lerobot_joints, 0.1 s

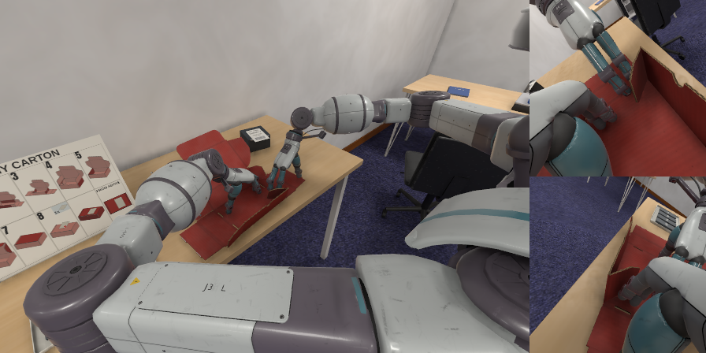R joints 103 42 -86 94 110 -64 -52, 677 -79 853, -11 -3 -99, -11 99 -1, 119, tips 21 -14 152, 30 128 154, 6 130 155. L joints 105 47 -91 97 104 -47 -43, 720 103 839, 3 -3 -100, -15 99 -4, 119, tips 21 17 150, 30 -130 153, 6 -131 154. Torso joints 421. Base. Camera 144 453 1480, 62 -48 -62, -62 -78 -1
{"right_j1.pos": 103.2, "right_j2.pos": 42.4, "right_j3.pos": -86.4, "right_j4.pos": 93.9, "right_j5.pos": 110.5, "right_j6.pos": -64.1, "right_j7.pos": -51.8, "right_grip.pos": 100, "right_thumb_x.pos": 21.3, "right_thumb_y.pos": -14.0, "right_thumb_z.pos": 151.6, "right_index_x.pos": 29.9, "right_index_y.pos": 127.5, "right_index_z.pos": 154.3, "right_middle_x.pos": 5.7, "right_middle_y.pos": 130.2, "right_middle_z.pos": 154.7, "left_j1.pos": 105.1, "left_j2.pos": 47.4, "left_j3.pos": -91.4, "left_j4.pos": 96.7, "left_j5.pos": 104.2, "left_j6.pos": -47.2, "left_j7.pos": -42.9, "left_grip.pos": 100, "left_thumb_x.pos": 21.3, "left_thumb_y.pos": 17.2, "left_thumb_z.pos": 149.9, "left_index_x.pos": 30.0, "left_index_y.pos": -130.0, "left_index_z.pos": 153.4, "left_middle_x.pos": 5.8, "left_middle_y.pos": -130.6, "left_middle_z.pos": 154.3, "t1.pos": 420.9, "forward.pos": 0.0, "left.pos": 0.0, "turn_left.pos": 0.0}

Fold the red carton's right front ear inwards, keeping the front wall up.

{"right_j1.pos": 103.6, "right_j2.pos": 43.8, "right_j3.pos": -86.6, "right_j4.pos": 92.3, "right_j5.pos": 112.2, "right_j6.pos": -65.5, "right_j7.pos": -54.8, "right_grip.pos": 100, "right_thumb_x.pos": 21.3, "right_thumb_y.pos": -14.3, "right_thumb_z.pos": 152.1, "right_index_x.pos": 30.7, "right_index_y.pos": 133.3, "right_index_z.pos": 152.6, "right_middle_x.pos": 5.7, "right_middle_y.pos": 129.9, "right_middle_z.pos": 154.7, "left_j1.pos": 103.6, "left_j2.pos": 46.6, "left_j3.pos": -91.9, "left_j4.pos": 95.0, "left_j5.pos": 104.8, "left_j6.pos": -47.3, "left_j7.pos": -44.7, "left_grip.pos": 94, "left_thumb_x.pos": 20.5, "left_thumb_y.pos": 7.9, "left_thumb_z.pos": 151.1, "left_index_x.pos": 30.5, "left_index_y.pos": -130.3, "left_index_z.pos": 153.5, "left_middle_x.pos": 7.2, "left_middle_y.pos": -115.8, "left_middle_z.pos": 156.9, "t1.pos": 419.8, "forward.pos": 0.0, "left.pos": 0.0, "turn_left.pos": 0.0}
